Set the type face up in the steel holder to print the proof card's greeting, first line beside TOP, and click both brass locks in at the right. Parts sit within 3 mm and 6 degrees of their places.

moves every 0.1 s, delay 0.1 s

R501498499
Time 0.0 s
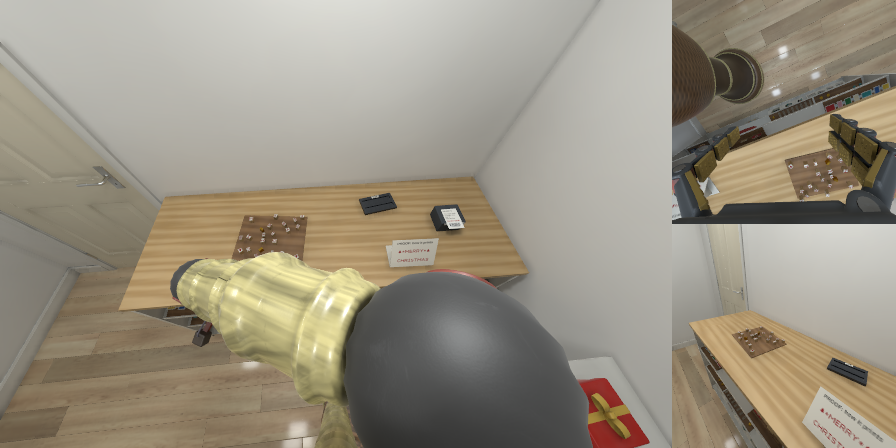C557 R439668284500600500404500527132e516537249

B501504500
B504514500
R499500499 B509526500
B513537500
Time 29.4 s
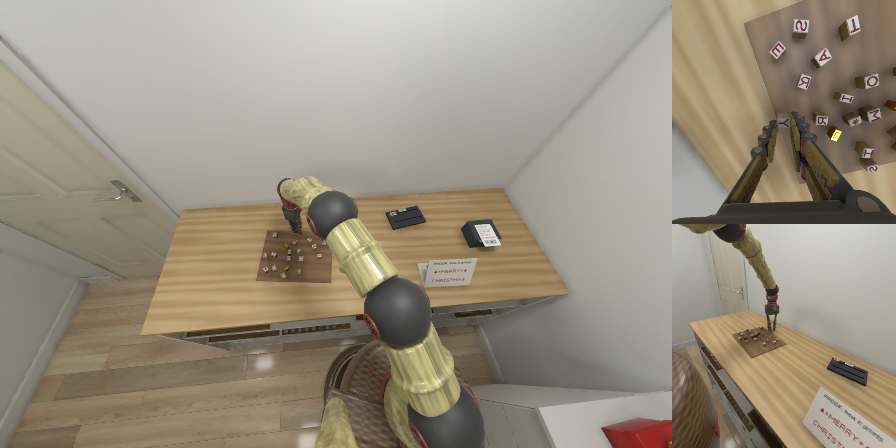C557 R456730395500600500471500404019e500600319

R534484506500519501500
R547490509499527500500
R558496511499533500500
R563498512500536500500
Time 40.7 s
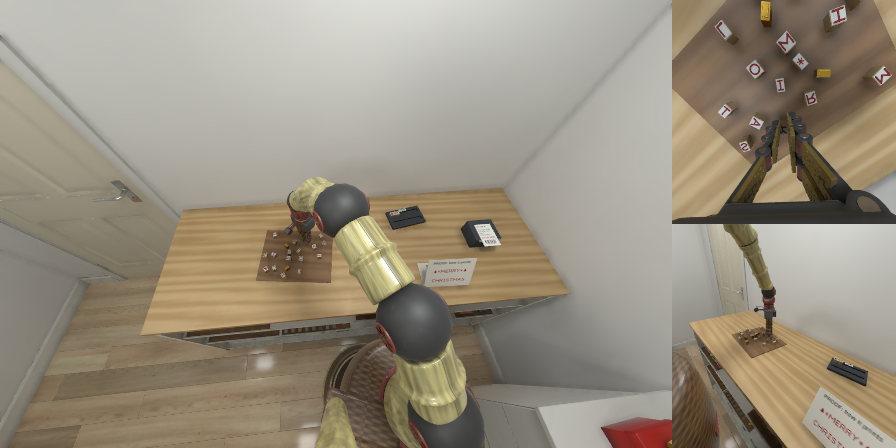C557 R467732382501600500421501561012e504590315

R501498498500500500497
hold
R501498499500500500512
hold
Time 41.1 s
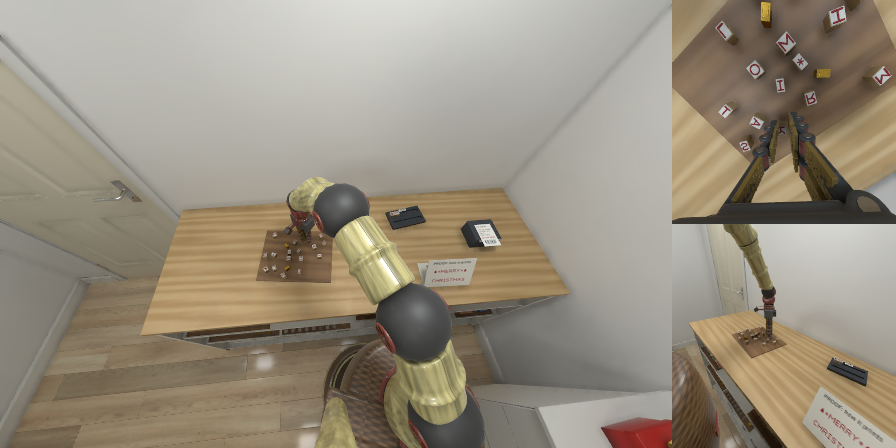C557 R467732382501600500421501561016e504590314

hold
hold
hold
hold
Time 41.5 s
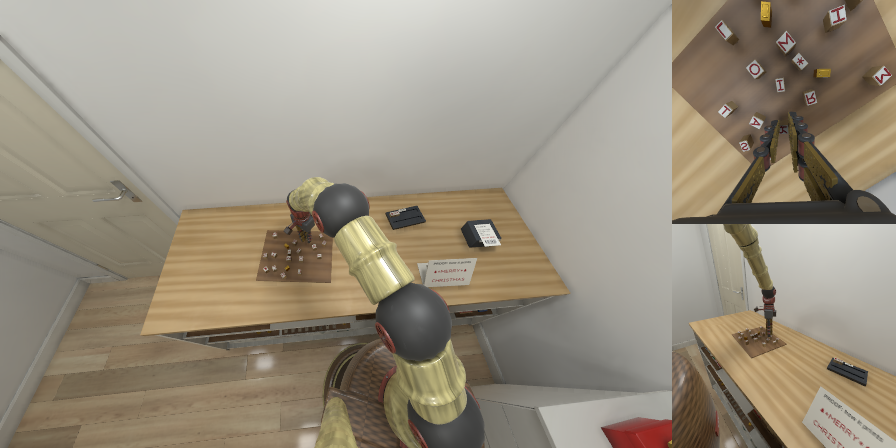C557 R467732382501600500421501561017e504590315

hold
hold
R501499498
R501499497500499501500
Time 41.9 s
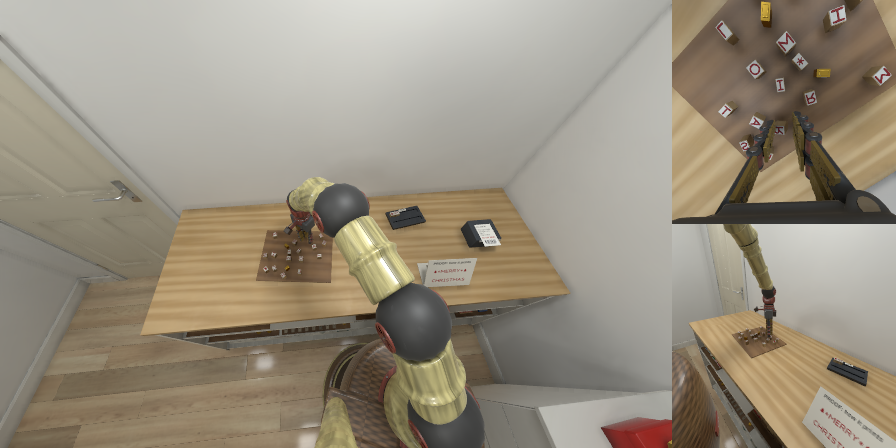C557 R467732382501600500421501561028e504590315

R501497497
R501493498
R501489499
R501488499
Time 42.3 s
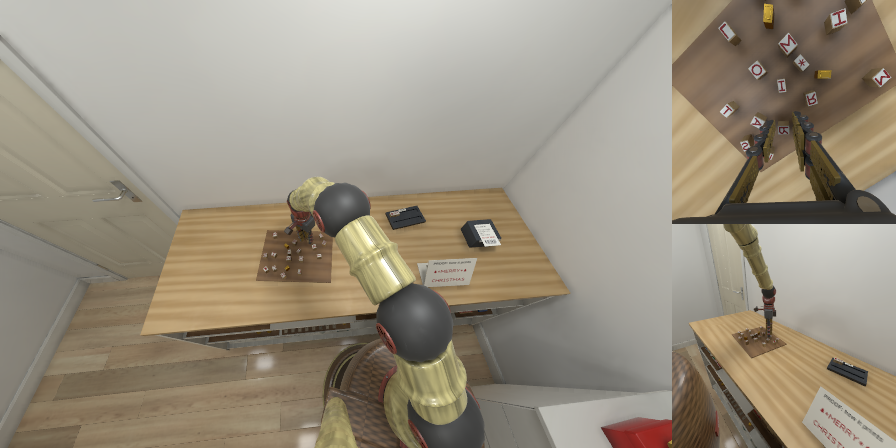C557 R467731381500600500420500560028e505589314

R501490498
hold
R500497499
R500498499
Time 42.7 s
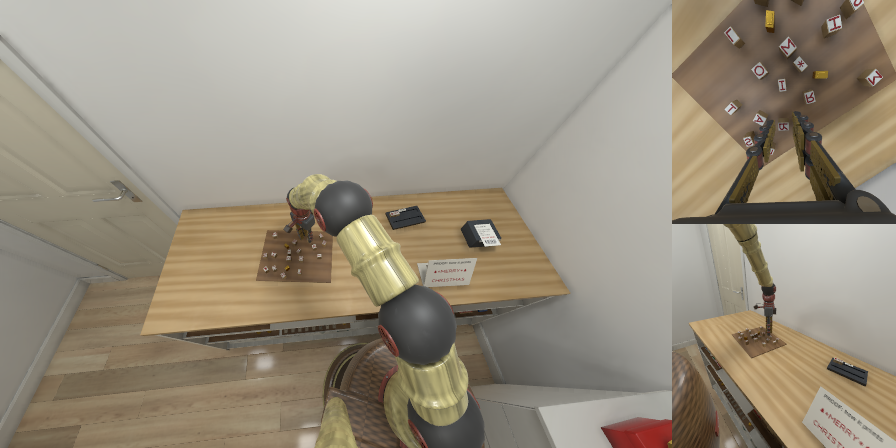C557 R467728381500600500420500560028e505587313

hold
hold
R502500500501502501500
R503504501501504501500
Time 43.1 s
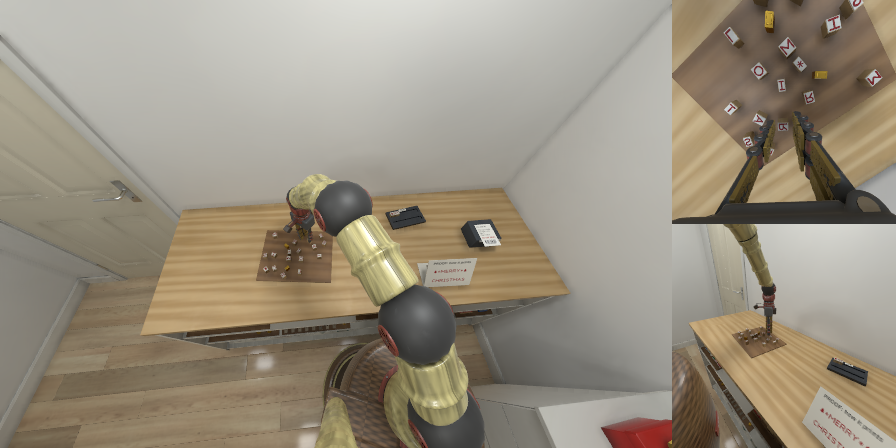C557 R467728381500600500420500560028e505587313

R503508500
R502510499
R501509499
R501507499500500500485
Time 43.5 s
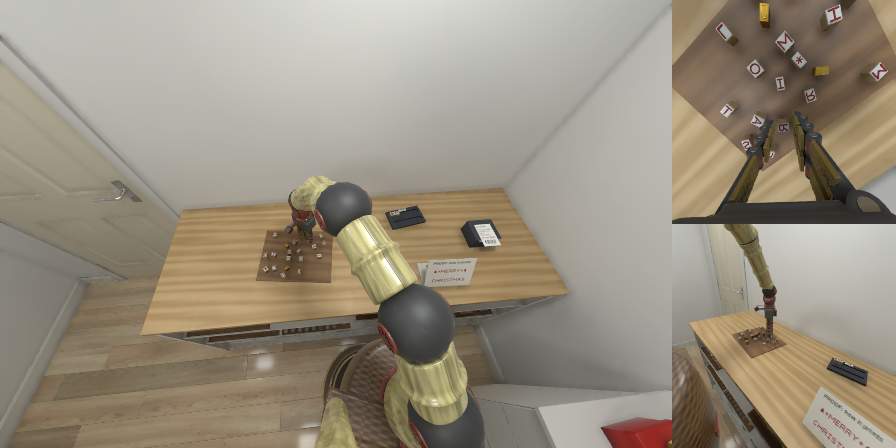C557 R467732382500600500422499563028e505589314

R501504498
R501502498
hold
hold
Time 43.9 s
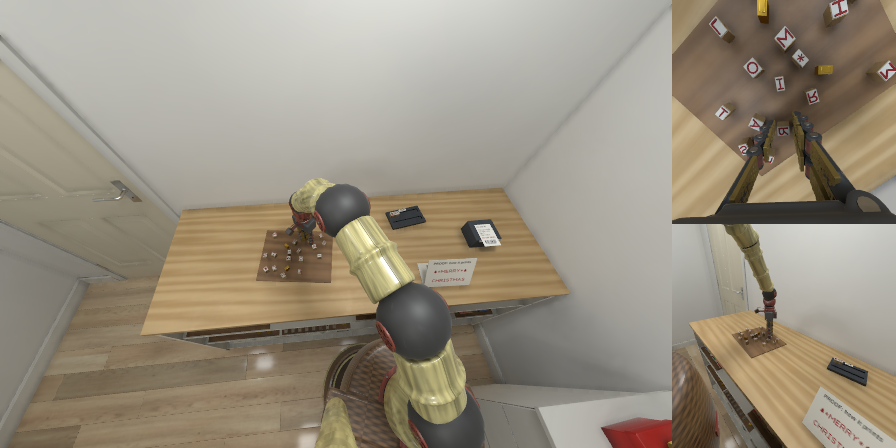C557 R468735382500600500422500563027e505591315

hold
hold
hold
R500498499500500500493
R500498499500500500504
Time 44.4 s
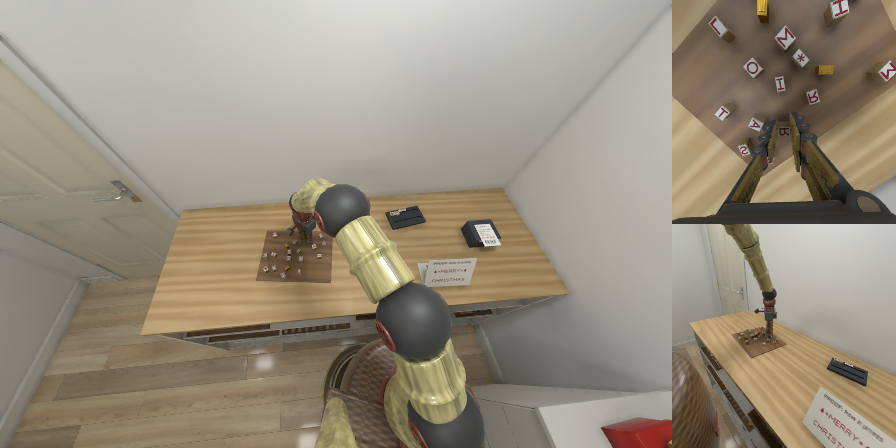C557 R468735382500600500422500563019e505591315

R501498499
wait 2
R501496499
R501493499
R501486499
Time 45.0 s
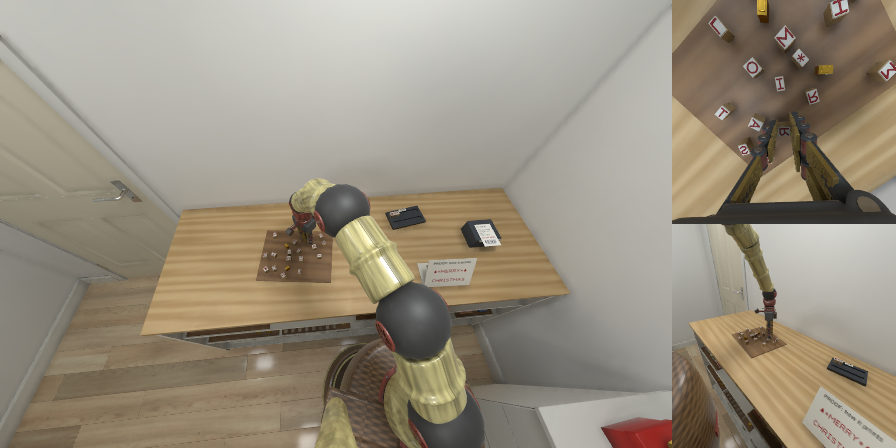C557 R468734382500600500422500563019e505591315

R502480499500499500500
R509477501500495500500
R518479504500490500500
R532484510500482500500
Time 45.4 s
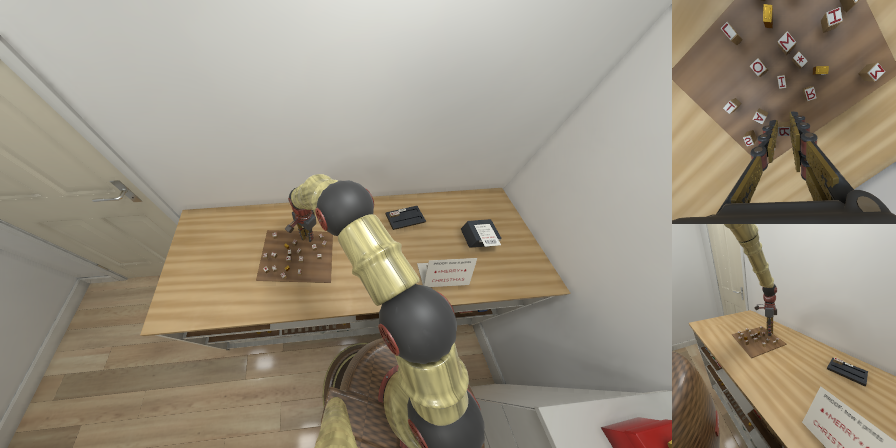C557 R469728382500600500420500560019e507587314

R544491514500474500500
R554496518500468500500
R559498520500465499500
R560498520500464499500
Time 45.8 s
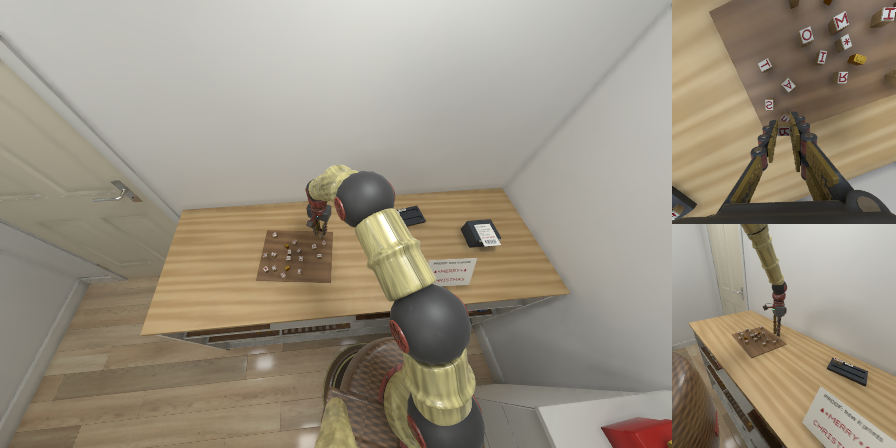C557 R486724389499600500404499528019e517583316

R560498519501464499500
R560498519501464500500
R560498519501463500500
R560498520501463499500
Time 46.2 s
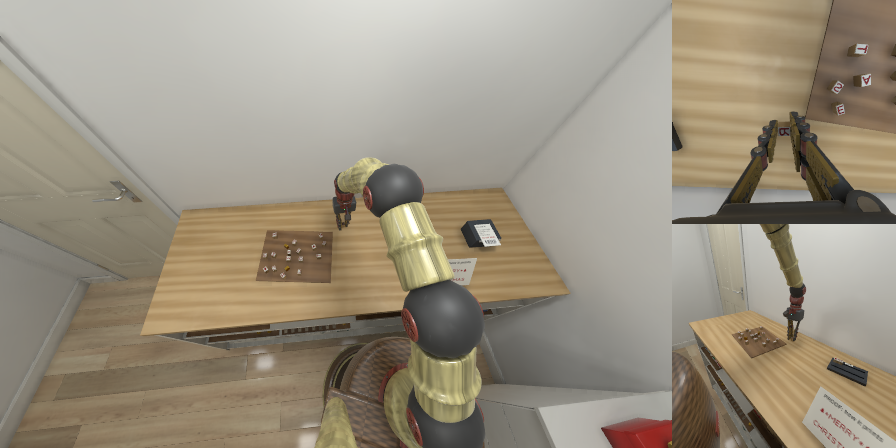C557 R512724397499600500403499475019e530584321

R560499520501464499500
R560498521501464499500
R561499519500463499500
R561498520501463499500
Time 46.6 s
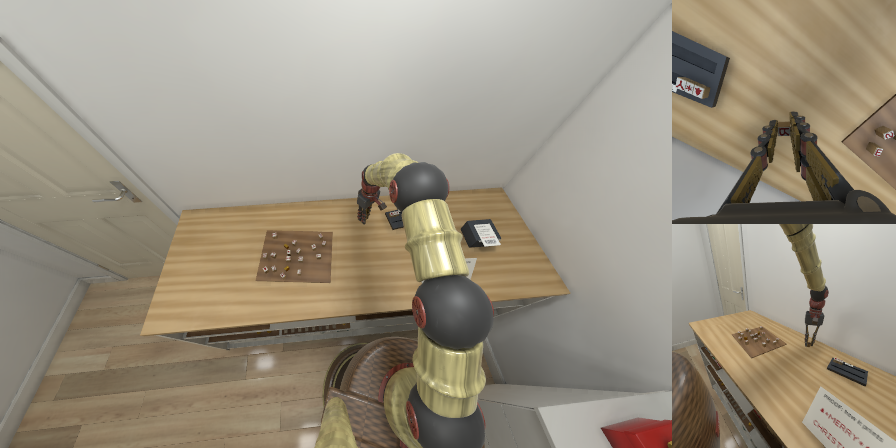C557 R537724406499600500430499428019e544587325

R560498520501464500500
R560498520501464500500
R559499520501464499500
R555501518501467499500
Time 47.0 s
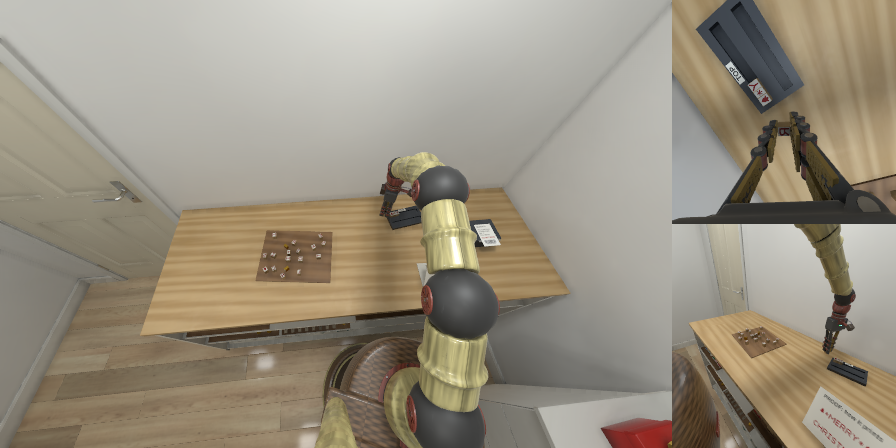C557 R563724416499600500478499402019e558594329

R549503515501471499500
R536506511501478499500
R523509506501485500500
R510509502
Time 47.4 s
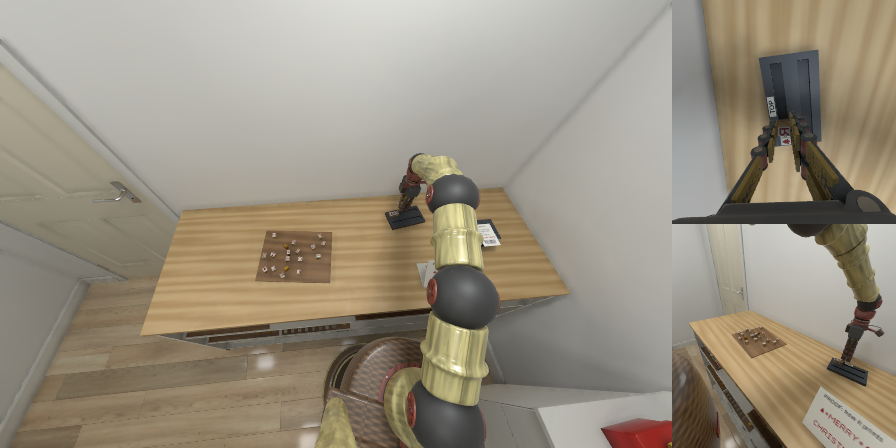C557 R584726422499600499520500402019e568603332

R503507500501498499500
R500503499
R500501498
hold
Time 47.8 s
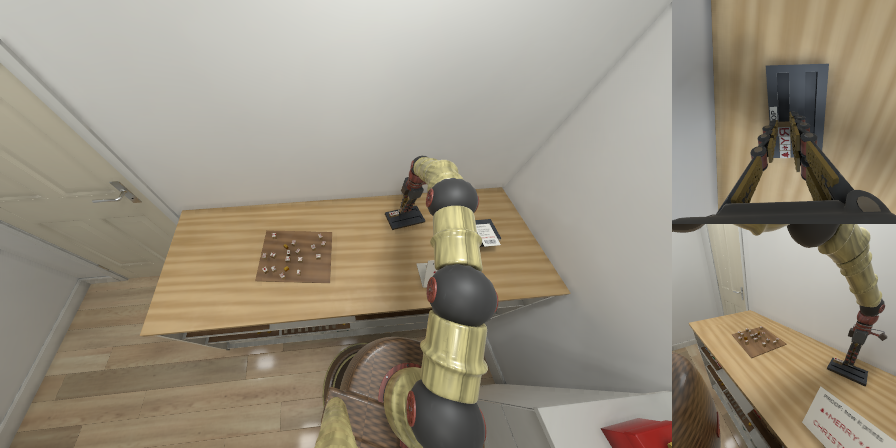C557 R586730424500600500527500404019e569607333

R501499499500500501500
R501498499
hold
hold
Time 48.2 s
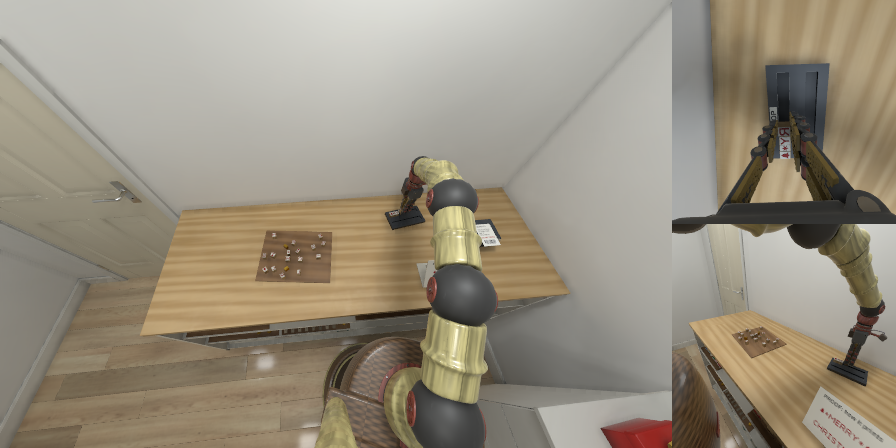C557 R586730424500600500527500404019e570607334

R500500497502500500500
R500503497504499501500
R500504497505499501500
R501504497505500501500
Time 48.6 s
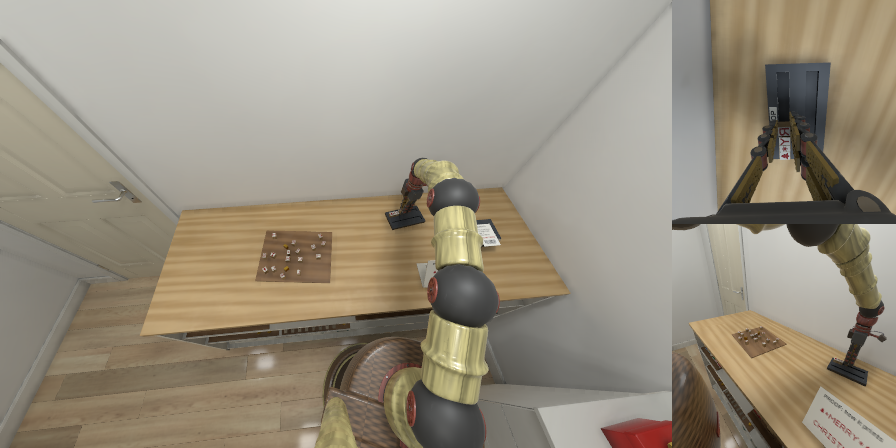C557 R586731423499600503527503404019e570606333

R501504497504499501500
R501503498503498501500
R500501498501498501500
R499500498500498500500
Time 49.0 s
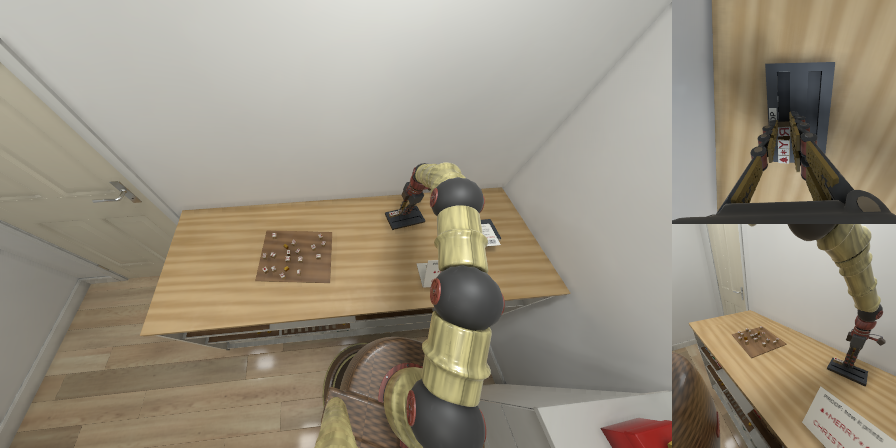C557 R587734423498600509529509405019e571604332

R497499497
R495499496
R493499496499500500500
R493499497497501500500
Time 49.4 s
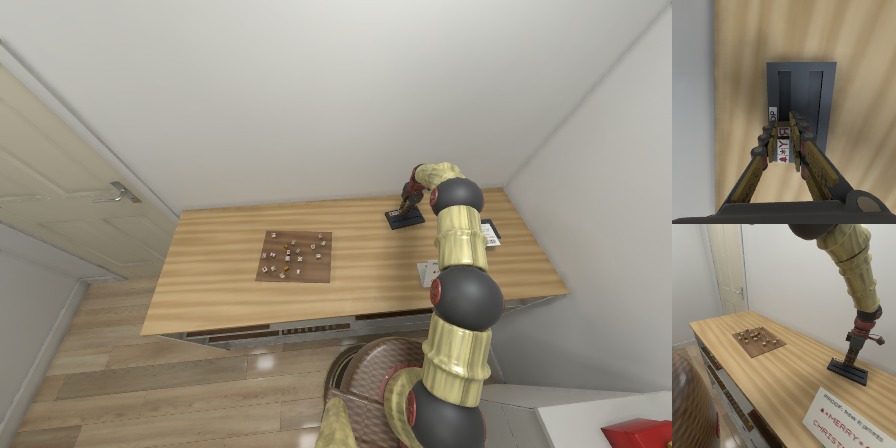C557 R585734423498600509530509405019e570604331

R495500498494502499500
R499502500493502498500
R500502500495502499500
hold
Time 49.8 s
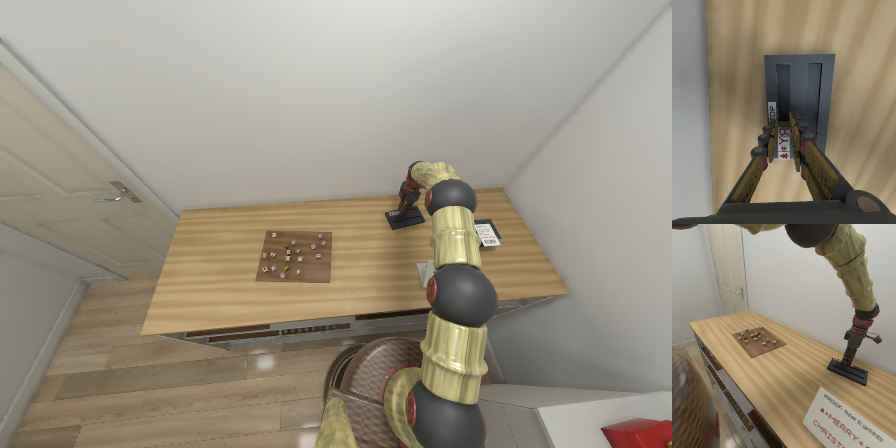C557 R584734423500600501528501404019e569608334

R500500498
hold
R500500498500500500514
R500500498500500500509
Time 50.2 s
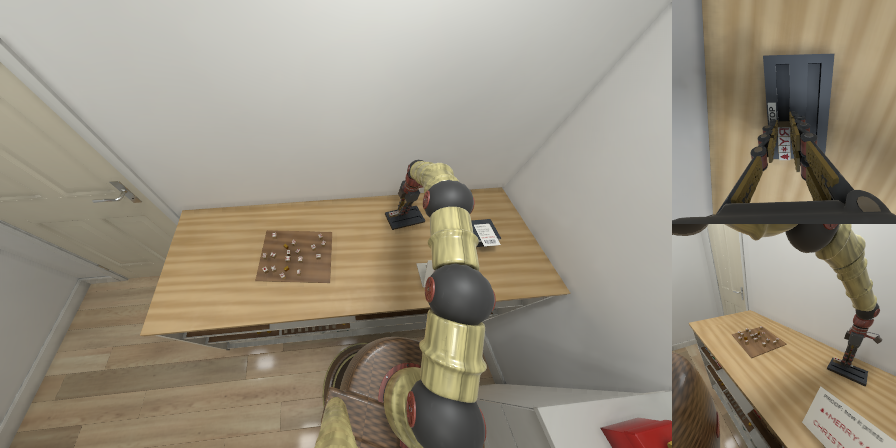C557 R584734423500600500527500404019e568609334

hold
hold
hold
hold
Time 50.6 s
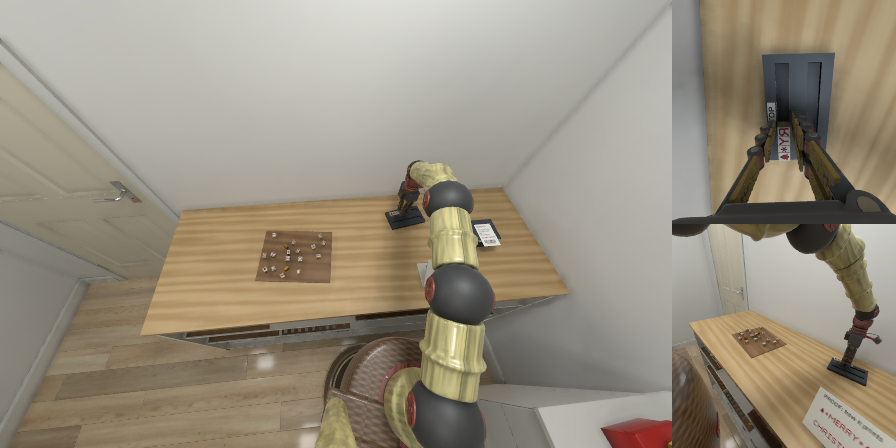C557 R584735423500600500527500404029e568609334

hold
R500496498
R500495499
R500490499
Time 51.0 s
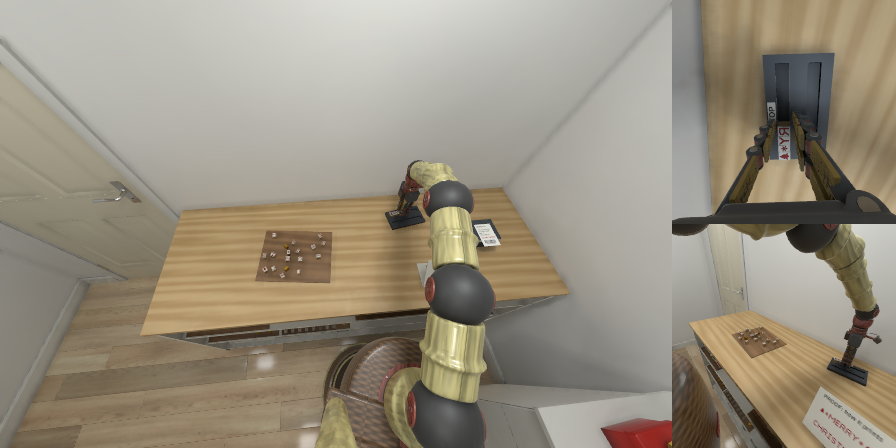C557 R584735423500600500527500404028e568609334

R498486498
R492483496500501500500
R483484492500503500500
R469488487500505500500
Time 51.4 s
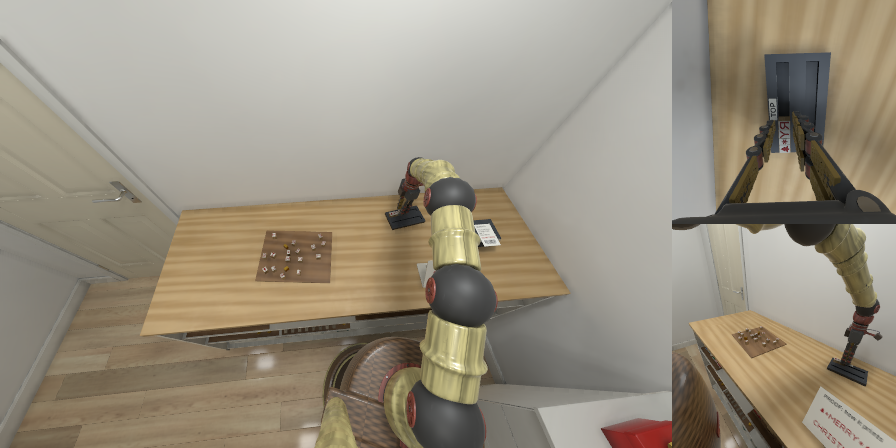C557 R582730422500600500527500404028e567605333

R455492483500506500500
R445496480500508500500
R440497478500509500500
R439498477500509500500
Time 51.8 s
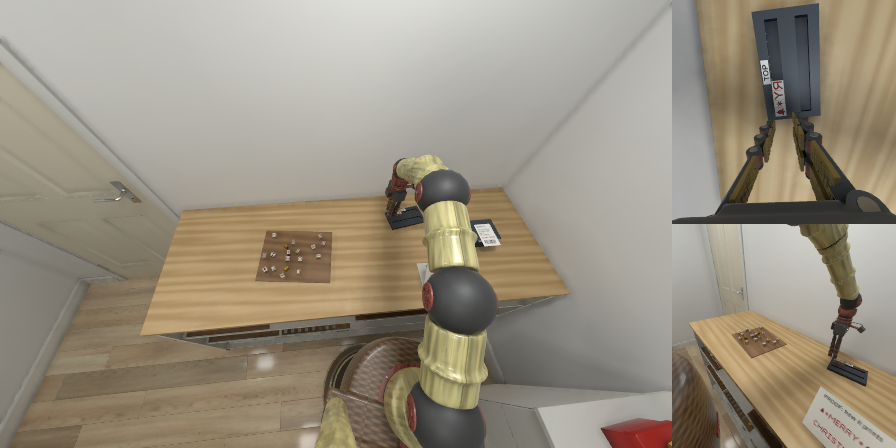C557 R564727416500600501518501402028e557596330

R439498477500509501500
R439498477499509501500
R439498477499509501500
R439498478500509501500
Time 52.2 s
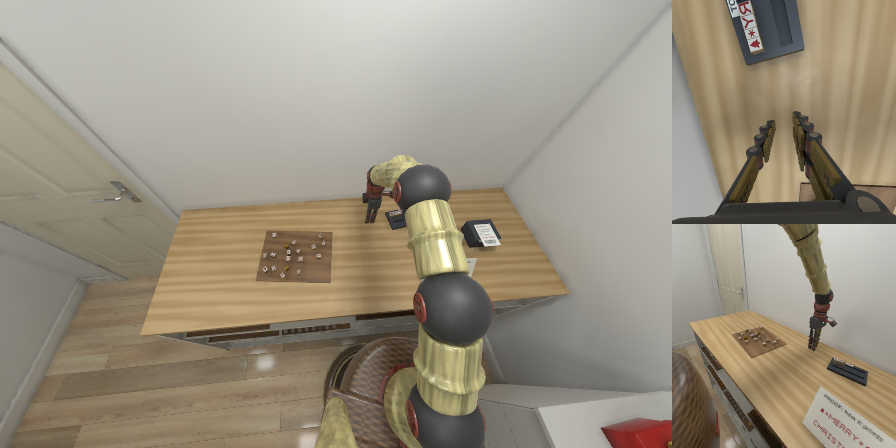C557 R537727407500600501504501400028e543589326

R439498477500509501500
R439498477500509501500
R439498477499509501500
R439498477499509500500
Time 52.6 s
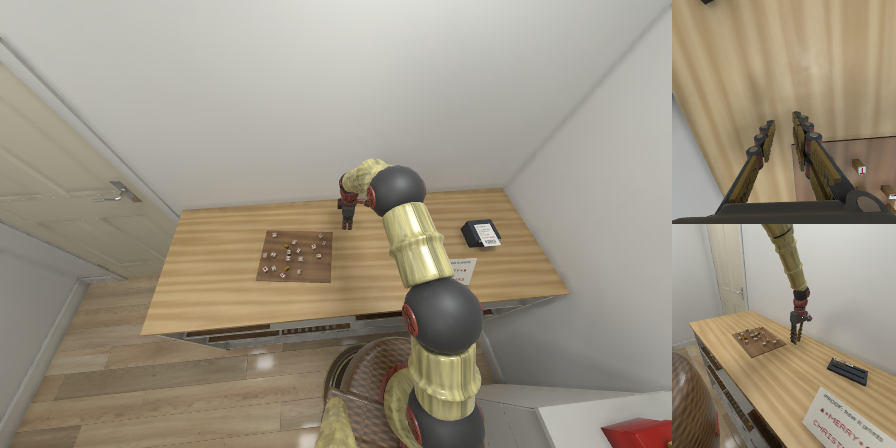C557 R511727398500600501490501401028e529586322

R439498478500509500500
R439498477500509501500
R439499477500509501500
R440499478500509501500
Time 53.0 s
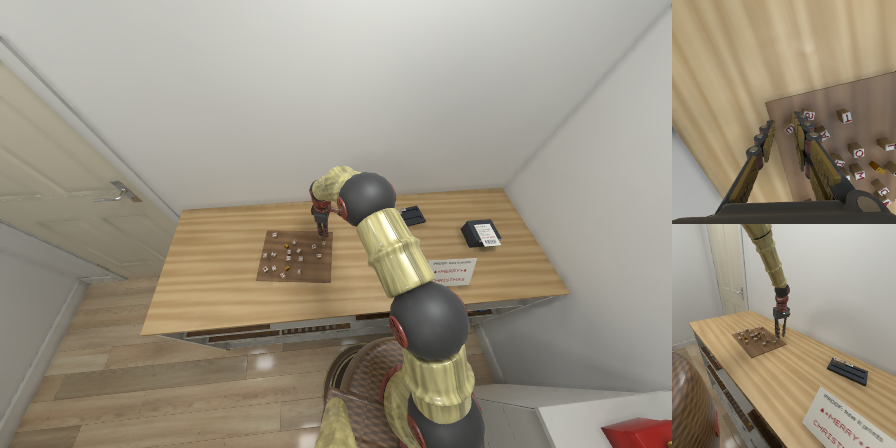C557 R484727389501600500476501403028e515586317

R443500479500509501500
R452500482500507501500
R463499486500505501500
R478499491500503501500
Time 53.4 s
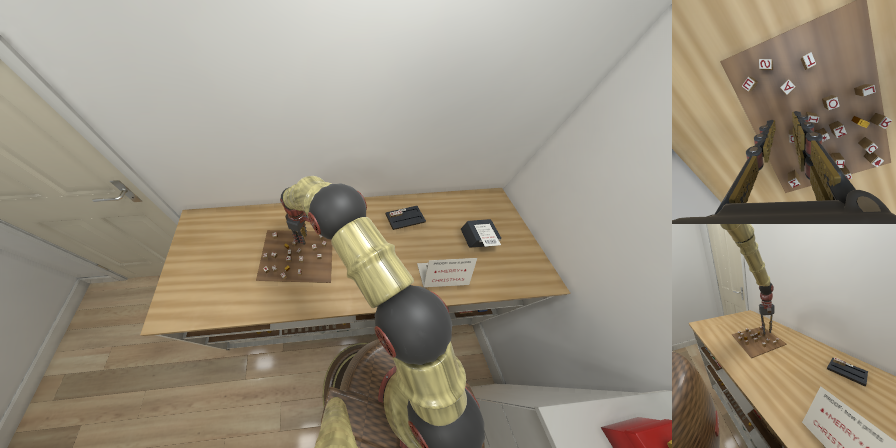C557 R460728380501600501464501407028e502589312

R490499495
hold
hold
hold
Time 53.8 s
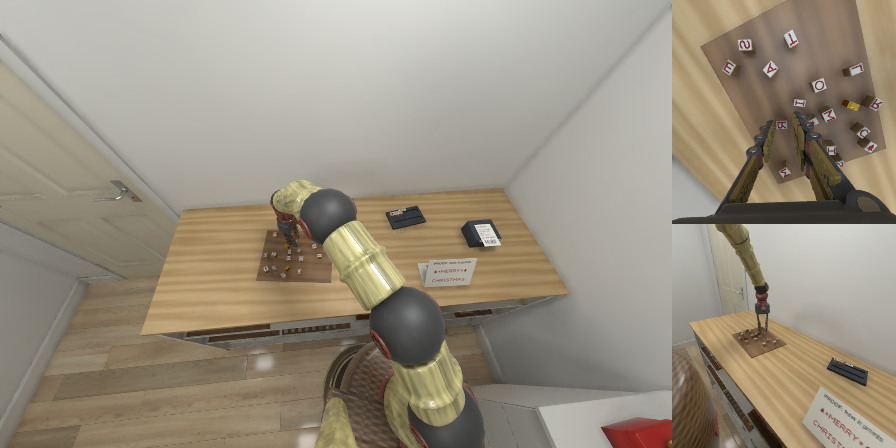C557 R453728378501600501462501408028e498590311

hold
R501500501500502500500
R501504504500503500500
R501508503
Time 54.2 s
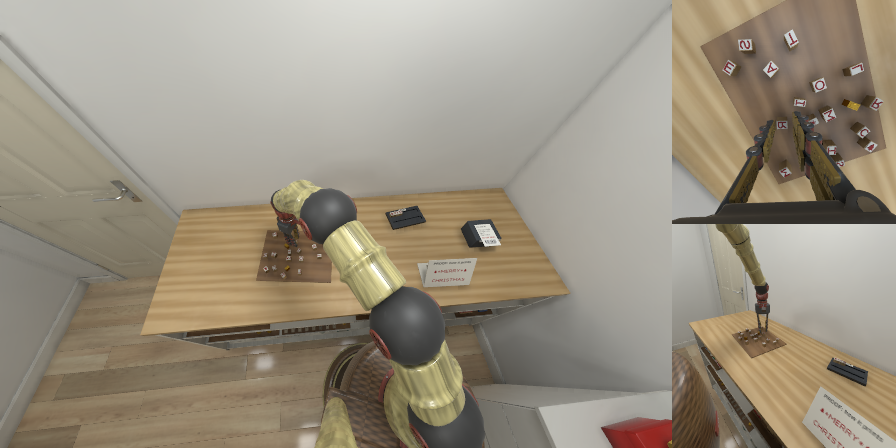C557 R453728379500600500461501408028e498590311

R501510500
R501508499500500501500
R501506498500500501485
R501504498
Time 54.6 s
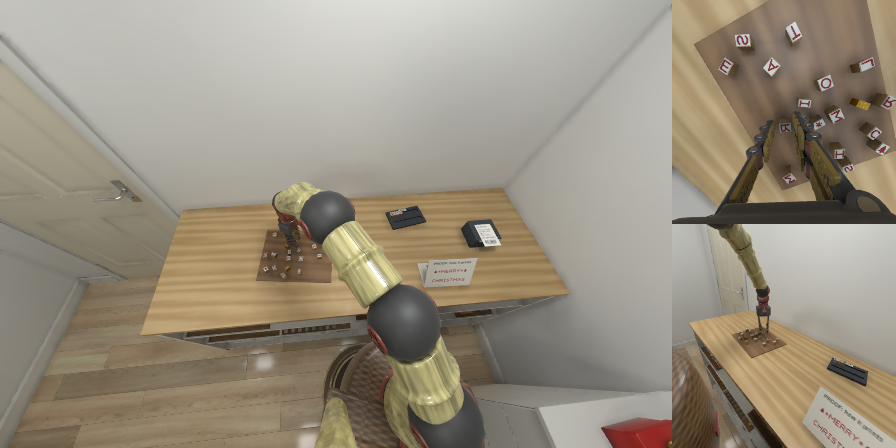C557 R454733380500600500459500409028e498594313

R501502498
R500500499
hold
hold
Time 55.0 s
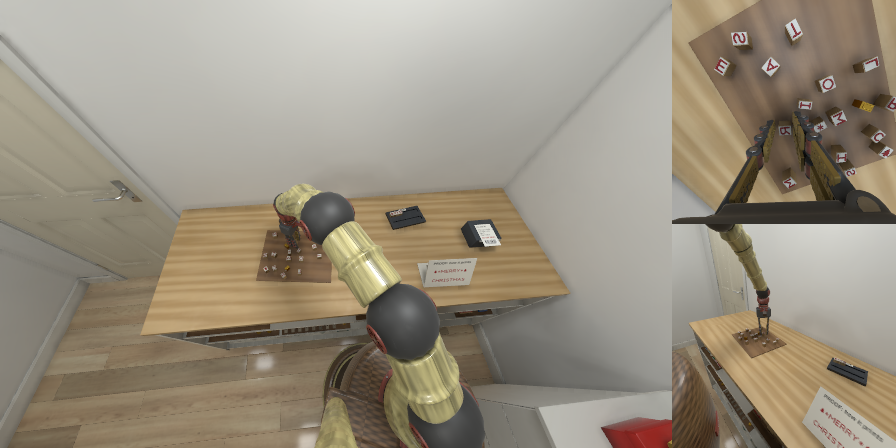C557 R454735380500600500459500409028e498595313

hold
hold
hold
hold
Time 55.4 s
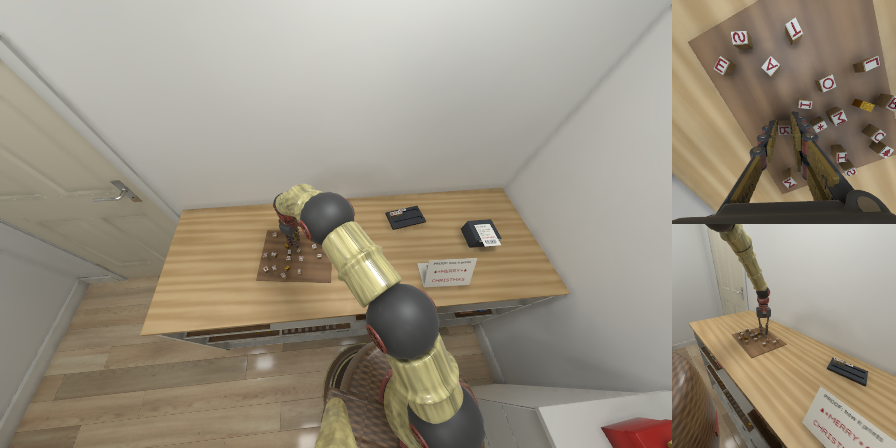C557 R453735380500600500459500409020e498595313

R501496499
R501493499500500500493
R501486499
R503481499500500500504
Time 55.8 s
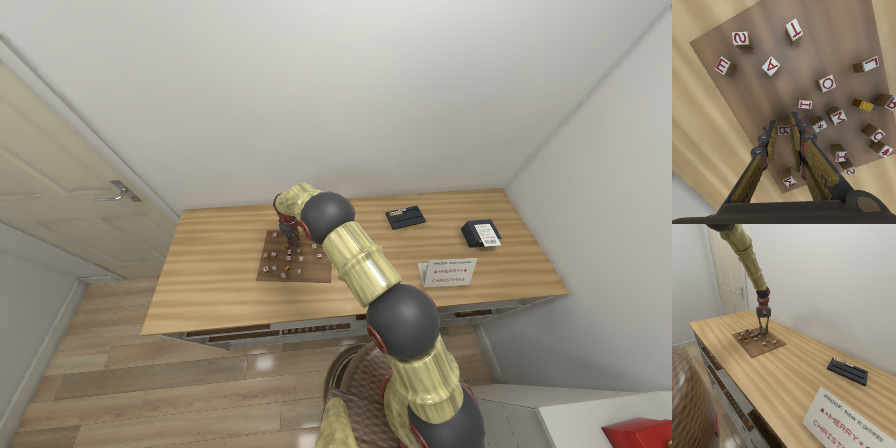C557 R454734380500600500459500409019e498594313

R510478501500499500500
R519478504500497500500
R533484509500495500500
R546491514500494500500
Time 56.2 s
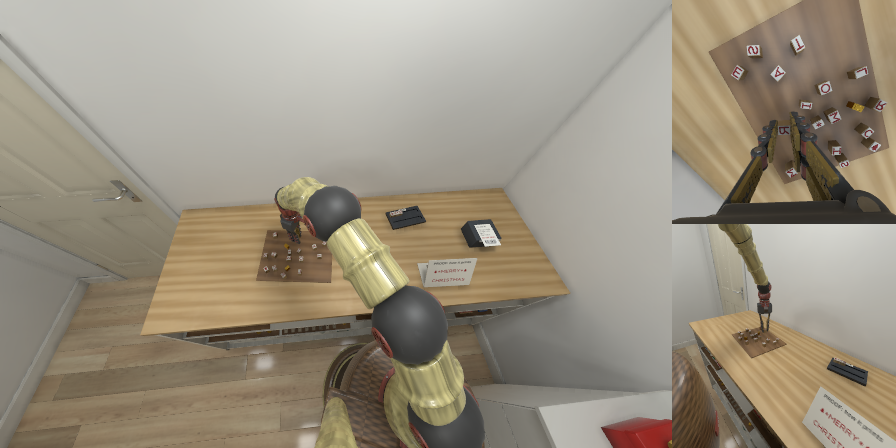C557 R458726381499600500461500408019e501588312

R556497517499492500500
R560497519500491499500
R563498519500491499500
R563498519501491499500
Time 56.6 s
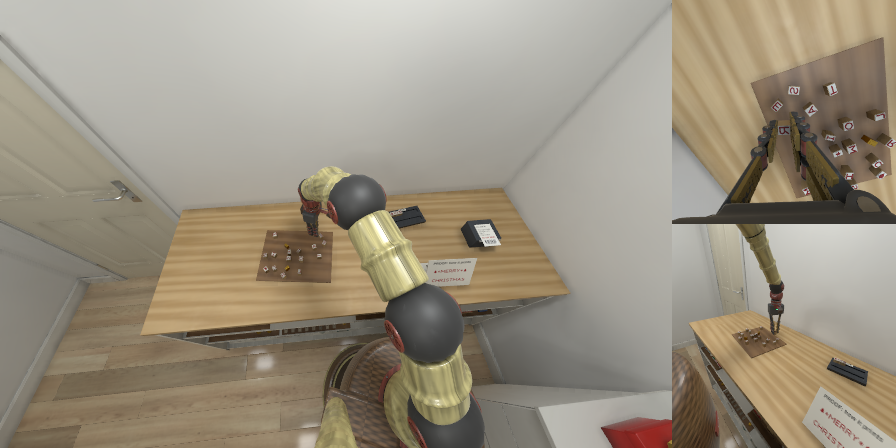C557 R480724388499600499472499404019e513585316

R562497519501491499500
R562498519501491499500
R562498519500491500500
R563498519500491500500
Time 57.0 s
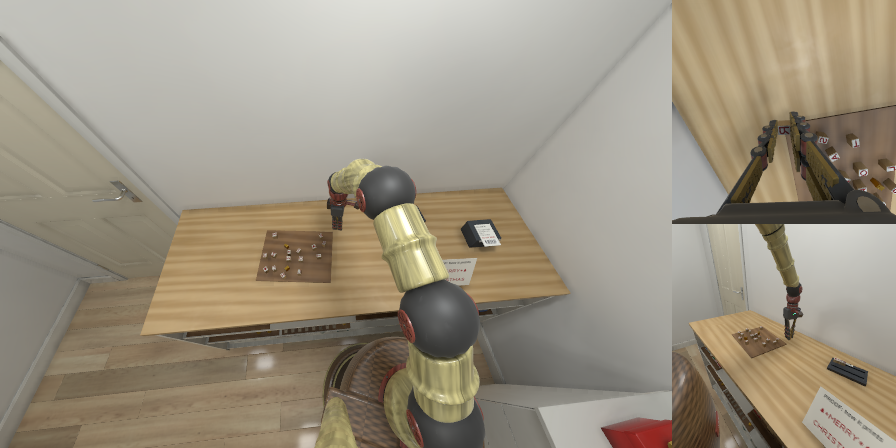C557 R506724397500600500485500401019e527584320

R563498520501492499500
R562498519501492499500
R562499519500491499500
R562498519500491499500
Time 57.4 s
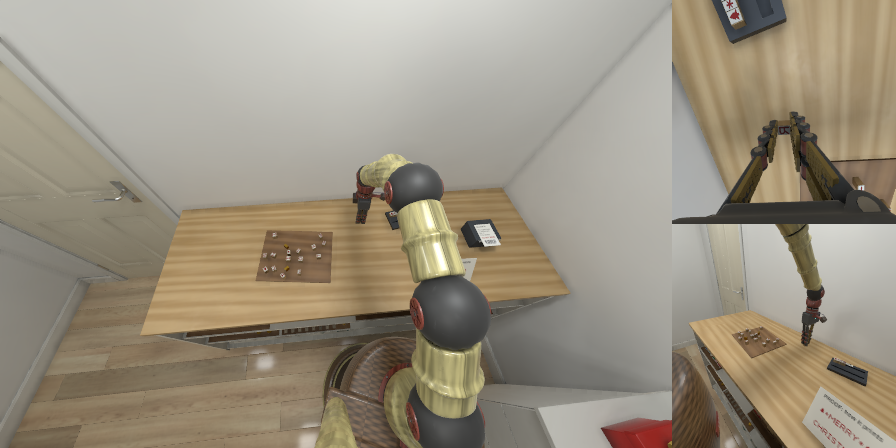C557 R533724406499600500498500400019e541587325

R562499519501491499500
R563498519501491500500
R563498519501491500500
R562499519501491499500
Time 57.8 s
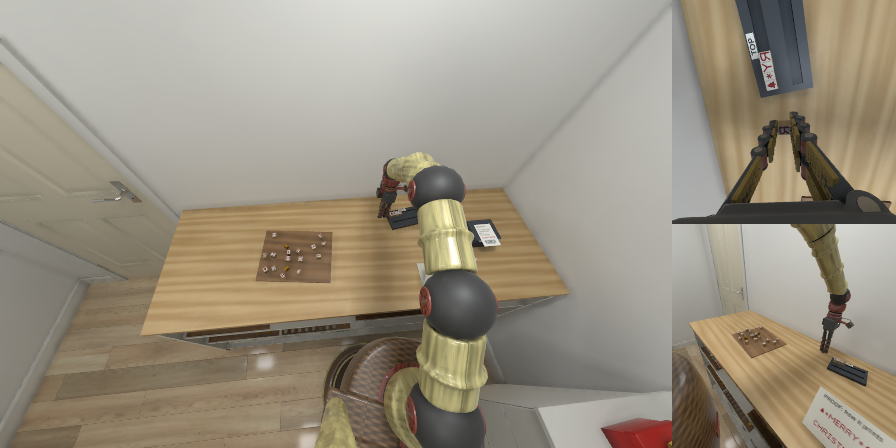C557 R560724415499600500512500401019e556593329

R557501517501492499500
R550503515501493499500
R537506511501495499500
R523509506500497500500
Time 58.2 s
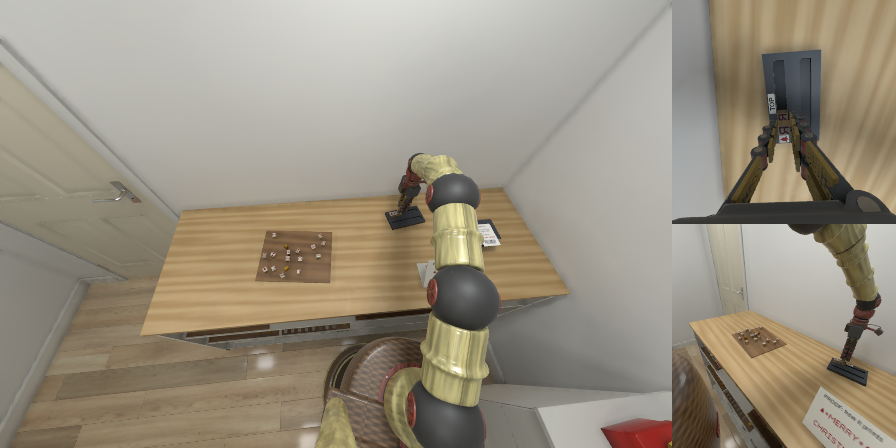C557 R584725422499600500524500403019e568603332

R511509502
R503507500501499499500
R500503499
R500500498
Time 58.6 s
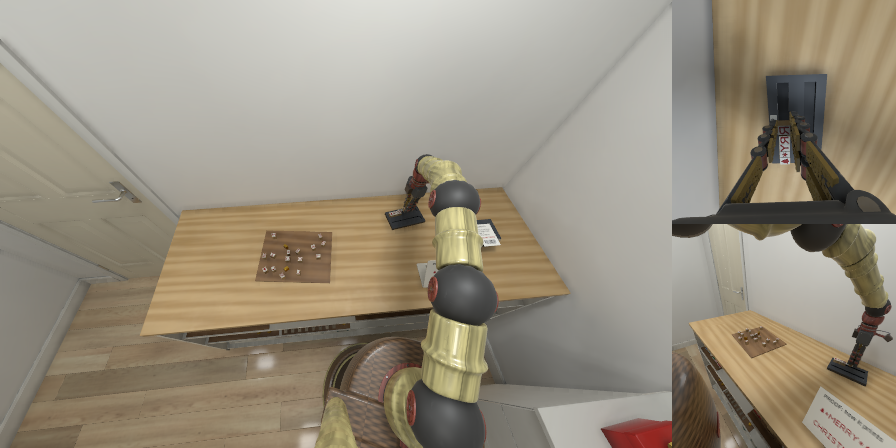C557 R590730424500600500527500404019e571609333

hold
R501499499
hold
hold
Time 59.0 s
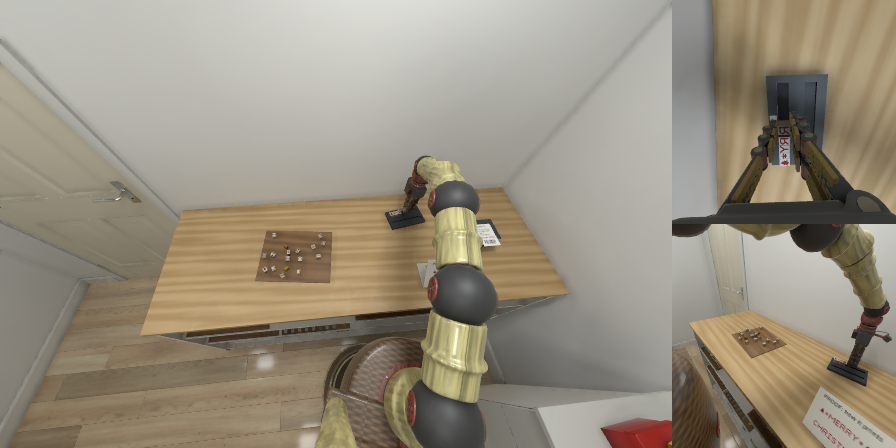C557 R590730425500600500527500404019e571609334

hold
hold
R499500497502500501500
R499503497504500502500
R500504496505500502500
